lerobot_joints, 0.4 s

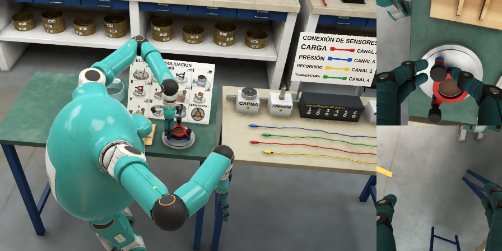R joints 65 111 -54 130 107 -81 -52, 297 -383 161, 0 0 -100, 0 100 0, 126, tips 0 -75 146, 12 74 147, -12 74 147. L joints 91 58 -80 128 -88 79 157, 322 114 85, -2 -2 -100, 39 92 -3, 33, tips 0 25 146, 12 -24 147, -12 -25 147. Torso joints 485. Base. Camera -185 -1083 1260, 34 67 -66, 91 -42 4
{"right_j1.pos": 64.7, "right_j2.pos": 110.7, "right_j3.pos": -54.0, "right_j4.pos": 129.9, "right_j5.pos": 107.3, "right_j6.pos": -81.0, "right_j7.pos": -51.8, "right_grip.pos": 100, "right_thumb_x.pos": 0.0, "right_thumb_y.pos": -74.9, "right_thumb_z.pos": 145.6, "right_index_x.pos": 11.5, "right_index_y.pos": 73.7, "right_index_z.pos": 146.7, "right_middle_x.pos": -11.5, "right_middle_y.pos": 73.7, "right_middle_z.pos": 146.7, "left_j1.pos": 91.2, "left_j2.pos": 57.7, "left_j3.pos": -80.0, "left_j4.pos": 128.5, "left_j5.pos": -88.3, "left_j6.pos": 79.2, "left_j7.pos": 156.8, "left_grip.pos": 26, "left_thumb_x.pos": 0.0, "left_thumb_y.pos": 25.2, "left_thumb_z.pos": 145.8, "left_index_x.pos": 11.5, "left_index_y.pos": -24.3, "left_index_z.pos": 146.5, "left_middle_x.pos": -11.5, "left_middle_y.pos": -24.7, "left_middle_z.pos": 146.6, "t1.pos": 484.7, "forward.pos": 0.0, "left.pos": 0.0, "turn_left.pos": 0.0}

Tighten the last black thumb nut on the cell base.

{"right_j1.pos": 64.8, "right_j2.pos": 110.7, "right_j3.pos": -54.0, "right_j4.pos": 129.9, "right_j5.pos": 107.3, "right_j6.pos": -81.0, "right_j7.pos": -51.8, "right_grip.pos": 100, "right_thumb_x.pos": 0.0, "right_thumb_y.pos": -74.9, "right_thumb_z.pos": 145.6, "right_index_x.pos": 11.5, "right_index_y.pos": 73.6, "right_index_z.pos": 146.8, "right_middle_x.pos": -11.5, "right_middle_y.pos": 73.6, "right_middle_z.pos": 146.8, "left_j1.pos": 91.1, "left_j2.pos": 57.8, "left_j3.pos": -79.9, "left_j4.pos": 128.3, "left_j5.pos": -88.2, "left_j6.pos": 79.2, "left_j7.pos": 156.3, "left_grip.pos": 17, "left_thumb_x.pos": 0.0, "left_thumb_y.pos": 19.2, "left_thumb_z.pos": 145.8, "left_index_x.pos": 11.5, "left_index_y.pos": -19.3, "left_index_z.pos": 146.5, "left_middle_x.pos": -11.5, "left_middle_y.pos": -19.7, "left_middle_z.pos": 146.6, "t1.pos": 484.7, "forward.pos": -0.1, "left.pos": -0.1, "turn_left.pos": 0.0}
